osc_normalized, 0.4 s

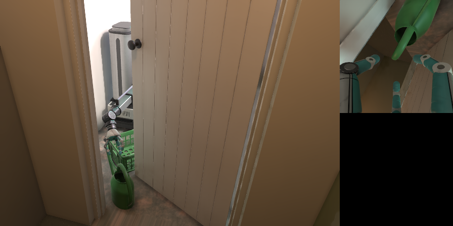R 131 -935 342, 49 -64 -58, 78 62 -2, 84, tips 0 -50 146, 43 25 146, -43 25 146. Camera 750 -2188 1435, -19 84 -50, 97 25 5

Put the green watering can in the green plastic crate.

[0.053, -0.048, 0.030, -0.043, -0.004, 0.054, -0.19, 0.000, 0.000, 0.000, 0.000, 0.000, 0.000, 0.000, 0.000, 0.000]
